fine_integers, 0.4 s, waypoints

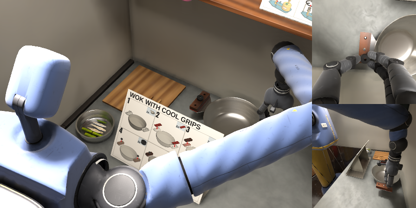R 832 -466 145, 0 0 -100, 13 99 0, 17, tips 0 -20 177, 15 19 178, -15 20 178. Base. Camera -450 -597 1549, 61 31 -73, 44 -90 -1
83161,-46588,14530,-2041,-31306,-4,1746,0,-2045,17675,1517,1903,17766,-1517,1999,17841,0,0,0

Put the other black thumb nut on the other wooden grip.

82650,-46627,14411,-2188,-31301,79,311,0,-1455,17473,1517,1476,17634,-1517,1498,17716,-30,8,1
